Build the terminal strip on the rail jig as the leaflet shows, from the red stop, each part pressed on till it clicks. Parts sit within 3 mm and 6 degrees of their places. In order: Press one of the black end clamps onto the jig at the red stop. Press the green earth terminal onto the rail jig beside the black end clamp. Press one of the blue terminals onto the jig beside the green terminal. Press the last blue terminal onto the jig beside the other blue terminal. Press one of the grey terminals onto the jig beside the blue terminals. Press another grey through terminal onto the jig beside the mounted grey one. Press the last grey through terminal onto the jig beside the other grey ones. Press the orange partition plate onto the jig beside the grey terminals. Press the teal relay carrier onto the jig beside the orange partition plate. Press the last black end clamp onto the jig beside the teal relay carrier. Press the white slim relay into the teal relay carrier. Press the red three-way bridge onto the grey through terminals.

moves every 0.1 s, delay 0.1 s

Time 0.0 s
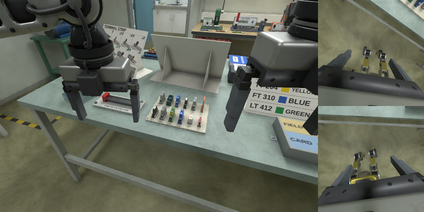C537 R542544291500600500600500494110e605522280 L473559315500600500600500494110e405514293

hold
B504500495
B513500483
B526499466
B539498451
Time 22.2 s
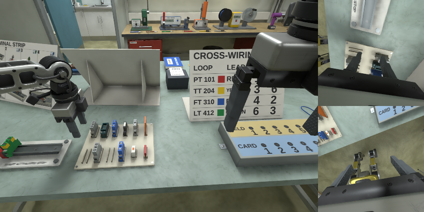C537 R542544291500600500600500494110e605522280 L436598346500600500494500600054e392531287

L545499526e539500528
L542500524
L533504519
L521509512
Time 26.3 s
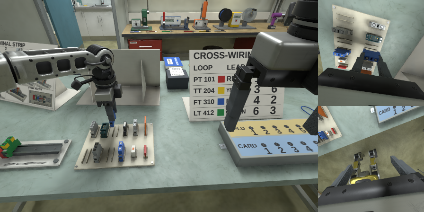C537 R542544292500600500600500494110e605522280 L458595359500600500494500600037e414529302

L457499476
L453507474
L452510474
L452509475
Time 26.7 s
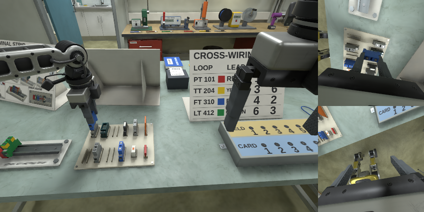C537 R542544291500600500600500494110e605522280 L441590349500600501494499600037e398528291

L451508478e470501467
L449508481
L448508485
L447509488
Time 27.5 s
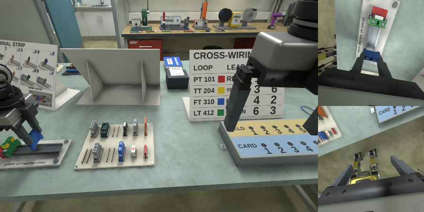C537 R542544291500600500600500494110e605522280 L397597335500600500494500600037e378532266

L472504498
L480502499
L489501499
hold
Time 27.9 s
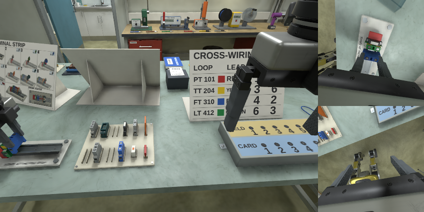C537 R542544291500600500600500494110e606522280 L384599334500600500494500600037e376533263

L500500500
hold
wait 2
L501499500
hold
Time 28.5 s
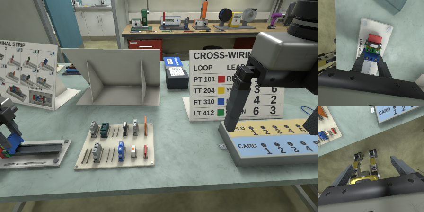C537 R542544291500600500600500494110e605522280 L383599333499600500494500600037e376533262

hold
hold
L498503500
L497506500499501500500
L497508500
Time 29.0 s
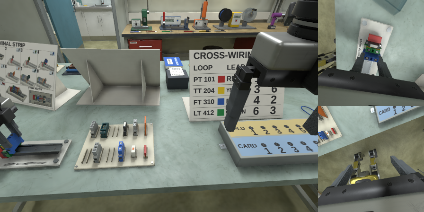C537 R542544292500600500600500494110e605522280 L383600333499600500494500600037e376533263

L498508500
L499509500
L500509500
L501507500
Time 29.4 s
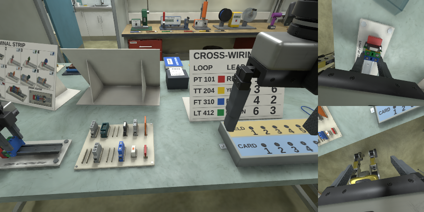C537 R542544292500600500600500494110e605522280 L382603333499600499495501600037e376534263

L501505500500500500500
L501502500
L501498500
L501497500
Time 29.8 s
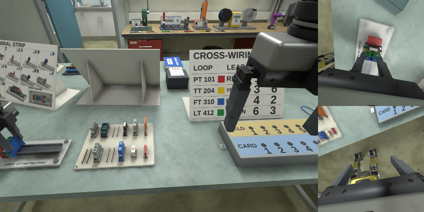C537 R542544292500600500600500494110e605522280 L382603333499600500495500600037e376534263

hold
hold
L501497500500500500514
L501497500500500500513
hold
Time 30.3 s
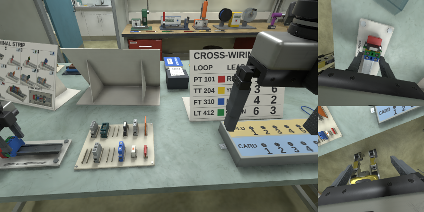C537 R542544291500600500600500494110e605522280 L382602334499600500495500600051e376534263

hold
L500494500
L503481500
L514477500e500493498
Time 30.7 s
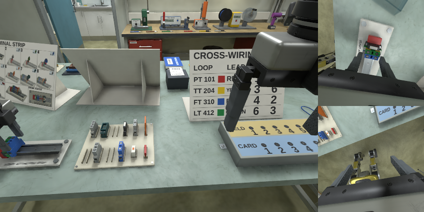C537 R542544291500600500600500494110e606522280 L383600333499600500495500600050e376534263

L530485499e502491503
L543494499500500500504e503495507
L549500499e505498511
L551503499
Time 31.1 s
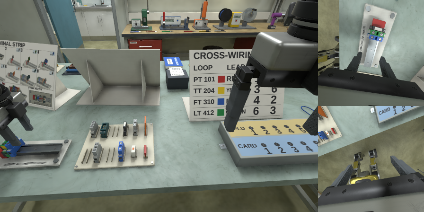C537 R542544291500600500600500494110e605522280 L397594333499600500495500600054e376531264

L551502500500500499497
L551502499
L552503499
L552503499
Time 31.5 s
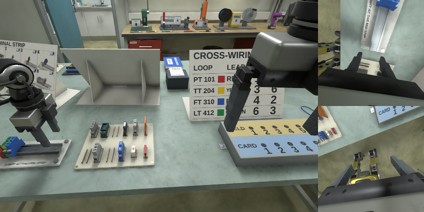C537 R542544292500600500600500494110e605522280 L419596333499600500494500600051e380530271

L551502500e519495526
L551502499
L551502499500500500505
L551502499
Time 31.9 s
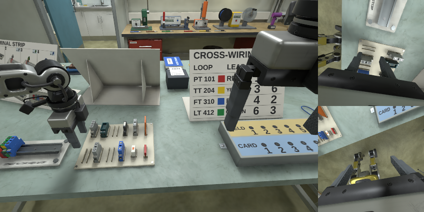C537 R542544291500600500600500494110e605522280 L441596332500600500494500600051e388529282

L551502500500501499500
L548503500
L542504499
L532505499
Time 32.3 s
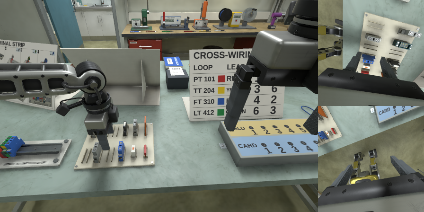C537 R542544292500600500600500494110e605522280 L460597332500600500495500600056e401529294

L520509500500500500503
L509509500
hold
hold
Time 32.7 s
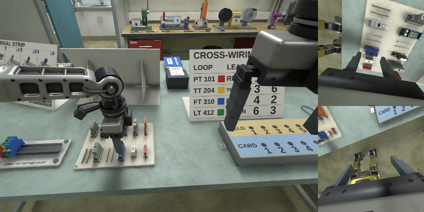C537 R542544291500600500600500494110e605522280 L470601332500600500495500600056e408531298

L500500500500500500503
L500500500500500500503
L500500500500500500495
hold
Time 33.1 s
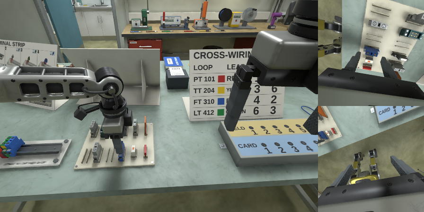C537 R542544291500600500600500494110e605522280 L470601332500600500495500600054e408531298

hold
L500508500e500500500
L500516500
L500516500
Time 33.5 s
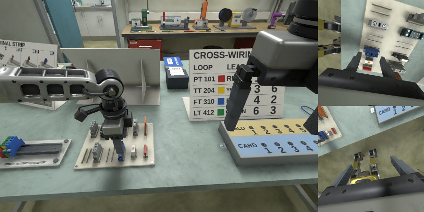C537 R542544292500600500600500494110e605522280 L470602332500600500495500600054e408531299

L500513500
L500508500
hold
hold
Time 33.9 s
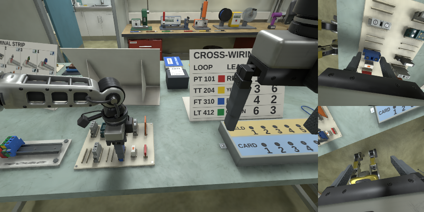C537 R542544292500600500600500494110e605521280 L470607332500600500495500600054e409533299

L500499500500500500489
hold
hold
hold
L500500500500500500460
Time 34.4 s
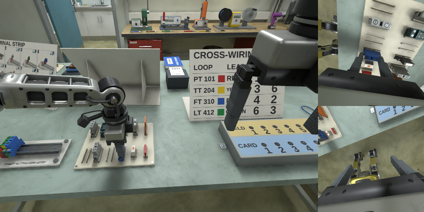C537 R542544292500600500600500494110e605521280 L470607332500600500495500600043e409533299

L500500500500500500460
L500500500500500500490
L500500500500500500490
L500500500500500500490
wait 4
L500485500
L500469500
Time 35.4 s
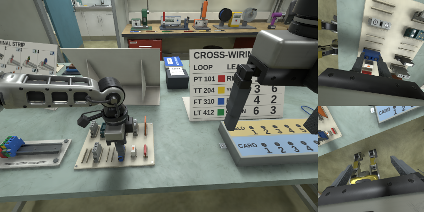C537 R542544291500600500600500494110e605521280 L470607332500600500495500600037e409533299

L498459500
L494459500
L476473501
L458490501
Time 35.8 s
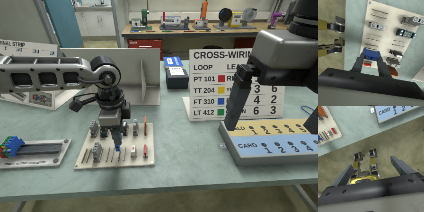C537 R542544292500600500600500494110e605521280 L469592332500600500495500600037e406526297

L447502501e467500475
L445506502
L445507501
L444508501
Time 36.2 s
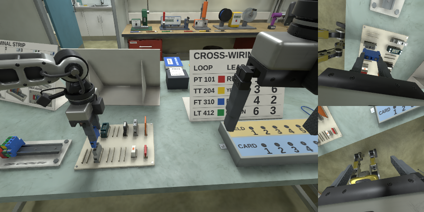C537 R542544292500600500600500494110e606522280 L449591333500600500495500600037e393527287

L443508502
L444508502
L444508501
L444507501
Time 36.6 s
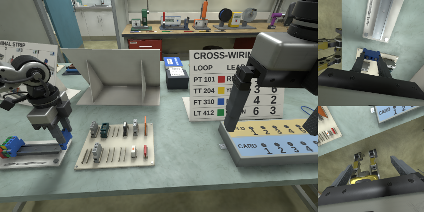C537 R542544291500600500600500494110e606522280 L424594333500600500495500600037e383530275

L447507501
L451507501e493501486
L456506501e495499490
L462504501
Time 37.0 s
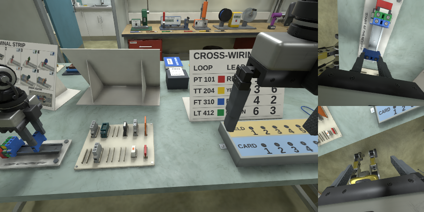C537 R542544292500600500600500494110e606522280 L401597334500600499495501600037e378532267

L471503499
L479502499
L489501500
hold
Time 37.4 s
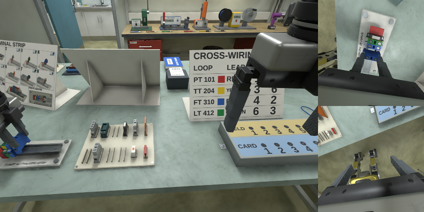C537 R542544292500600500600500494110e606522280 L388599334500600500495500600037e376533264

hold
L498503500
L496506499
L496507499
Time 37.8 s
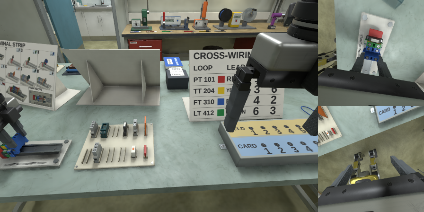C537 R542544292500600500600500494110e605522280 L386600334500600500495500600037e376533263

L498507500
L500509500
L500510500
L500507500
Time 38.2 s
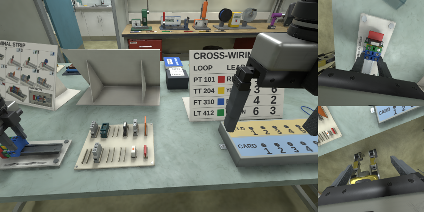C537 R542544292500600500600500494110e605522280 L385603334500600500495500600037e376533264

L500506500
L500502500
L500499500
L500498500
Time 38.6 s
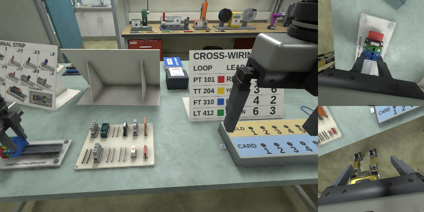C537 R542544292500600500600500494110e605522281 L385603334500600500495500600037e376534264

hold
hold
L500498500500500500515
L500498500500500500513
hold
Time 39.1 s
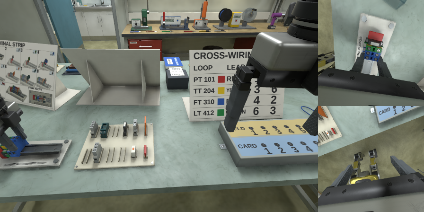C537 R542544291500600500600500494110e606522280 L385603334500600500495500600046e376534263

hold
L502493500
L505479500
L517477502
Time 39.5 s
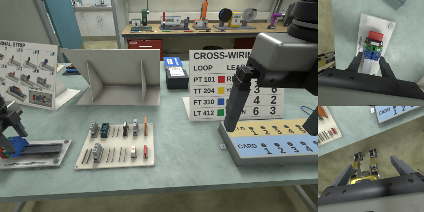C537 R542544291500600500600500494110e606522280 L386601334500600500495500600050e376533263

L535489506500500500504
L549500508
L554505508e512497523
L554507510e515496526
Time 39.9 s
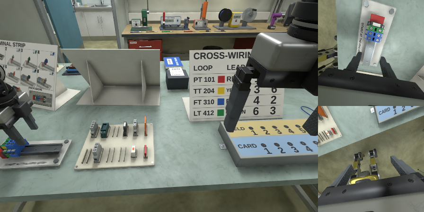C537 R542544291500600500600500494110e605522280 L399596336500600500495500600054e378532267

L553506513e519498530
L551505519e524498533
L547503527
L541501532
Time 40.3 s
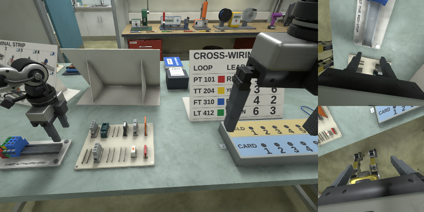C537 R542544292500600500600500494110e605522280 L422598341499600500495500600054e387530280

L533500534
L524503530
L515508520
L507508510
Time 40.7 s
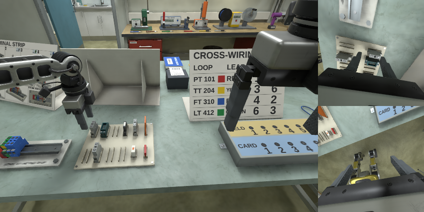C537 R542544291500600500600500494110e605522280 L437599355500600499495501600054e401531294

L502504503
hold
hold
hold
hold
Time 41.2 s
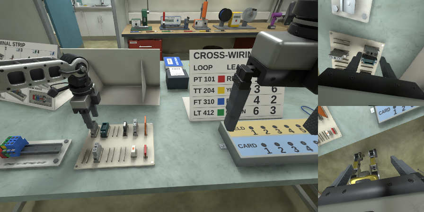C537 R542544291500600500600500494110e605522280 L439601358500600500495500600054e404532296

L499500500
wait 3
L500508500
L500516500
L500517500
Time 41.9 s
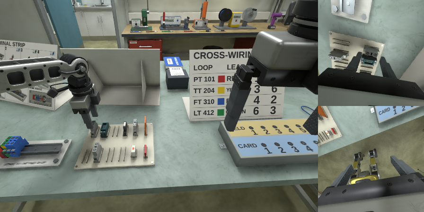C537 R542544292500600500600500494110e605522280 L439602358500600500495500600054e404533296

L500513500
L500507500
hold
hold
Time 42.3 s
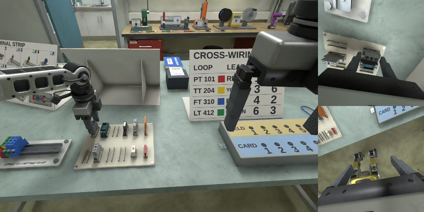C537 R542544292500600500600500494110e605522280 L438607358500600500495500600054e404535296

L500500500500500500489
hold
hold
hold
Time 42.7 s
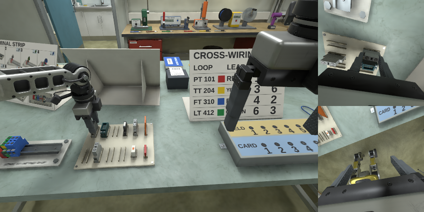C537 R542544292500600500600500494110e605522280 L438608358500600500495500600043e404536296

L500500500500500500460
L500500500500500500460
L500500500500500500490
L500500500500500500490
L500500500500500500490
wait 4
L500485500
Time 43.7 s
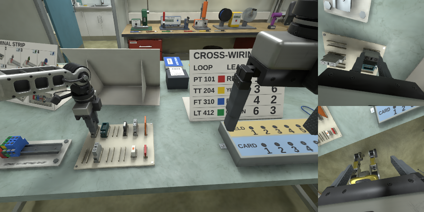C537 R542544292500600500600500494110e605522280 L438608358500600500495500600037e404536296

L498472497
L489473484
L477483471
L466493465
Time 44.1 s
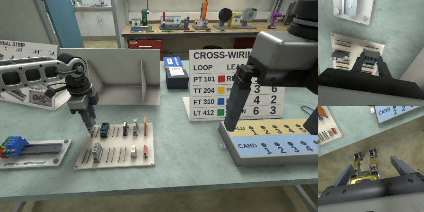C537 R542544291500600500600500494110e605522280 L436599355500600500495500600037e400532294

L460500464
L455503469e468499462
L451502476e474500465
L450500483e480500469
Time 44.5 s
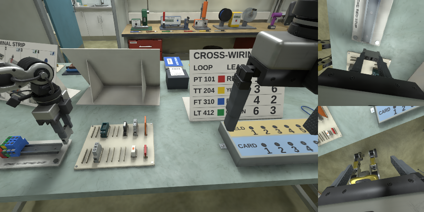C537 R542544292500600500600500494110e605522280 L420598340500600500495500600037e385531278

L450501488
L455501493
L461502495
L471502497
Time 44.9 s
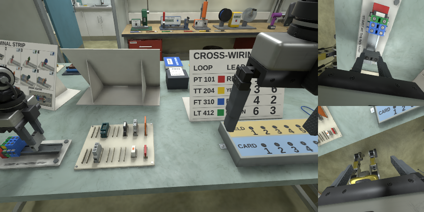C537 R542544291500600500600500494110e606522280 L399598335500600500495500600037e378532267

L479501498
L489501499
hold
hold
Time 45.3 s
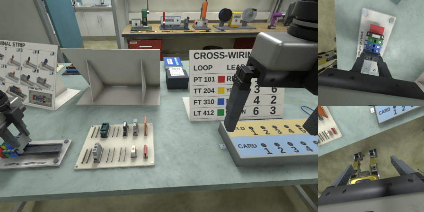C537 R542544292500600500600500494110e605522280 L389599334500600500495500600037e376532264

hold
hold
hold
L501500500
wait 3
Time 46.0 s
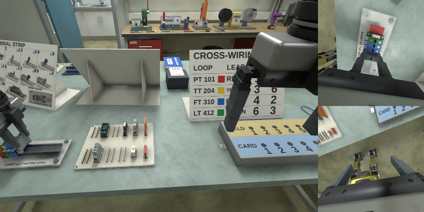C537 R542544291500600500600500494110e605522280 L390599334500600500495500600037e376533264

L498503500
L496506500
L496507500
L498508500
L500509500
